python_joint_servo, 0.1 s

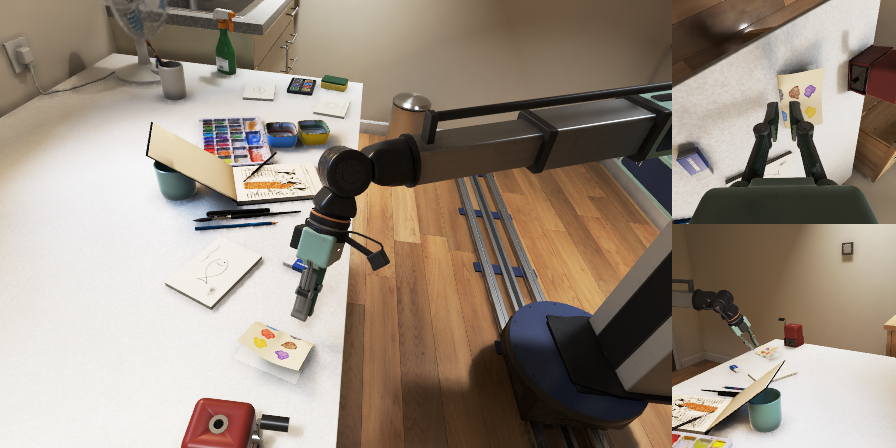R joints -20 85 187 194 24 -67 35, 876 388 56, 17 45 -88, 31 82 48, 14. Torso joints 593. Camera 844 788 564, -1 -77 -63, -99 -7 9
arm.servo_j([-0.347, 1.478, 0.187, 0.194, 0.410, -1.168, 0.605])
arm.gripper.move(0.014)
torso.move(0.593)

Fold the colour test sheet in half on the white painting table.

arm.servo_j([-0.394, 1.503, 0.202, 0.210, 0.216, -1.310, 0.719])
arm.gripper.move(0.008)
